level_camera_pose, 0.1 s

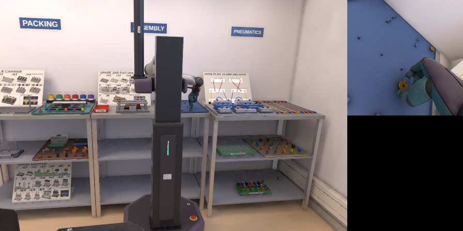R 149 449 2015, 0 100 0, -19 0 98, 10, tips 15 29 124, 15 64 125, 7 45 63, -10 42 56, -22 41 51. Base. Camera 472, 1 25 97, 100 -3 0
R537612754500600500481500598010t500500500i500500500m500500500r500500500l500500500 B500500500

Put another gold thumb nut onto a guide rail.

R537603754500600500481500598000t501511496i502488497r500501500
